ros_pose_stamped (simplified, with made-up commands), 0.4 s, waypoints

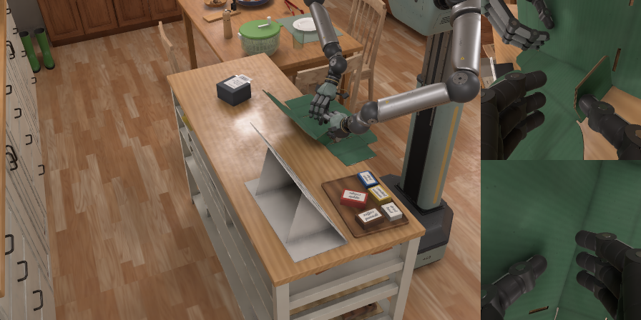R 465 -40 32, 58 40 -71, 59 39 71, 28, tips 0 -23 144, 23 23 147, 0 23 147, -23 23 147. L 511 127 98, 4 -81 -58, -3 58 -82, 32, tips 0 28 146, 23 -23 146, 0 -23 146, -23 -23 146. Base. Camera 1317 1542 1259, -23 -74 -63, -93 35 -7
right_pose: {position: {x: 0.4648, y: -0.0401, z: 0.0324}, orientation: {x: 0.434, y: 0.816, z: 0.340, w: 0.175}}
right_gripper: {position: 0.0282}
right_thumb: {thumb_x: 0.0000, thumb_y: -0.0230, thumb_z: 0.1439}
right_index: {index_x: 0.0230, index_y: 0.0229, index_z: 0.1469}
right_middle: {middle_x: 0.0000, middle_y: 0.0229, middle_z: 0.1469}
right_ring: {ring_x: -0.0230, ring_y: 0.0226, ring_z: 0.1468}
left_pose: {position: {x: 0.5106, y: 0.1268, z: 0.0984}, orientation: {x: -0.023, y: 0.888, z: -0.459, w: 0.013}}
left_gripper: {position: 0.0324}
left_thumb: {thumb_x: 0.0000, thumb_y: 0.0276, thumb_z: 0.1459}
left_index: {index_x: 0.0230, index_y: -0.0226, index_z: 0.1462}
left_middle: {middle_x: 0.0000, middle_y: -0.0226, middle_z: 0.1462}
left_ring: {ring_x: -0.0230, ring_y: -0.0233, ring_z: 0.1462}
base: {forward: 0.0000, left: 0.0000, turn_left: 0.000}

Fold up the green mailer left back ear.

right_pose: {position: {x: 0.4654, y: -0.0430, z: 0.0244}, orientation: {x: 0.432, y: 0.817, z: 0.338, w: 0.177}}
right_gripper: {position: 0.0464}
right_thumb: {thumb_x: 0.0000, thumb_y: -0.0413, thumb_z: 0.1472}
right_index: {index_x: 0.0230, index_y: 0.0225, index_z: 0.1470}
right_middle: {middle_x: 0.0000, middle_y: 0.0225, middle_z: 0.1470}
right_ring: {ring_x: -0.0230, ring_y: 0.0225, ring_z: 0.1470}
left_pose: {position: {x: 0.5173, y: 0.0666, z: 0.0805}, orientation: {x: -0.022, y: 0.887, z: -0.461, w: 0.012}}
left_gripper: {position: 0.0300}
left_thumb: {thumb_x: 0.0000, thumb_y: 0.0244, thumb_z: 0.1445}
left_index: {index_x: 0.0230, index_y: -0.0223, index_z: 0.1463}
left_middle: {middle_x: 0.0000, middle_y: -0.0223, middle_z: 0.1463}
left_ring: {ring_x: -0.0230, ring_y: -0.0235, ring_z: 0.1461}
base: {forward: 0.0001, left: 0.0000, turn_left: 0.000}
